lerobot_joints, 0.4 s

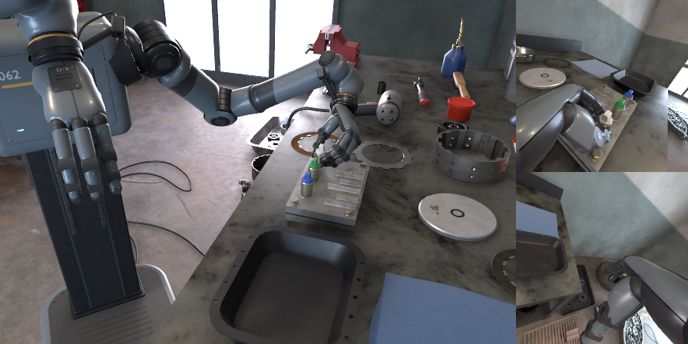R joints 97 46 -57 101 -108 98 -108, 494 34 254, 0 0 -100, 100 0 0, 96, tips 17 -13 122, 29 106 124, 6 107 125, -18 107 121. L joints -23 35 58 109 101 -94 6, 325 514 62, 11 -76 -64, -99 -14 -1, 17, tips 16 -31 122, 25 -64 124, 6 -64 123, -13 -40 63. Torso joints 549. Camera 1045 9 556, -77 37 -53, 43 90 0
{"right_j1.pos": 96.5, "right_j2.pos": 46.1, "right_j3.pos": -56.7, "right_j4.pos": 101.0, "right_j5.pos": -108.4, "right_j6.pos": 97.8, "right_j7.pos": -108.4, "right_grip.pos": 100, "right_thumb_x.pos": 16.8, "right_thumb_y.pos": -12.7, "right_thumb_z.pos": 121.9, "right_index_x.pos": 29.1, "right_index_y.pos": 105.9, "right_index_z.pos": 123.5, "right_middle_x.pos": 5.6, "right_middle_y.pos": 107.0, "right_middle_z.pos": 124.6, "right_ring_x.pos": -18.0, "right_ring_y.pos": 106.8, "right_ring_z.pos": 121.1, "left_j1.pos": -22.6, "left_j2.pos": 35.4, "left_j3.pos": 58.1, "left_j4.pos": 108.5, "left_j5.pos": 101.3, "left_j6.pos": -94.4, "left_j7.pos": 5.5, "left_grip.pos": 17, "left_thumb_x.pos": 16.5, "left_thumb_y.pos": -30.8, "left_thumb_z.pos": 122.5, "left_index_x.pos": 25.1, "left_index_y.pos": -64.4, "left_index_z.pos": 124.2, "left_middle_x.pos": 5.6, "left_middle_y.pos": -63.6, "left_middle_z.pos": 123.5, "left_ring_x.pos": -13.2, "left_ring_y.pos": -40.5, "left_ring_z.pos": 63.0, "t1.pos": 549.1}

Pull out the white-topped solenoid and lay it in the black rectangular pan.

{"right_j1.pos": 96.5, "right_j2.pos": 46.2, "right_j3.pos": -56.8, "right_j4.pos": 101.0, "right_j5.pos": -108.4, "right_j6.pos": 97.8, "right_j7.pos": -108.4, "right_grip.pos": 100, "right_thumb_x.pos": 16.8, "right_thumb_y.pos": -12.7, "right_thumb_z.pos": 121.9, "right_index_x.pos": 29.1, "right_index_y.pos": 105.9, "right_index_z.pos": 123.5, "right_middle_x.pos": 5.6, "right_middle_y.pos": 107.0, "right_middle_z.pos": 124.6, "right_ring_x.pos": -18.0, "right_ring_y.pos": 106.8, "right_ring_z.pos": 121.1, "left_j1.pos": -22.3, "left_j2.pos": 37.5, "left_j3.pos": 60.3, "left_j4.pos": 109.8, "left_j5.pos": 103.2, "left_j6.pos": -95.5, "left_j7.pos": 9.0, "left_grip.pos": 2, "left_thumb_x.pos": 21.5, "left_thumb_y.pos": -67.0, "left_thumb_z.pos": 104.8, "left_index_x.pos": 23.1, "left_index_y.pos": -44.0, "left_index_z.pos": 116.9, "left_middle_x.pos": 5.6, "left_middle_y.pos": -45.3, "left_middle_z.pos": 115.2, "left_ring_x.pos": -13.2, "left_ring_y.pos": -40.4, "left_ring_z.pos": 60.3, "t1.pos": 549.2}
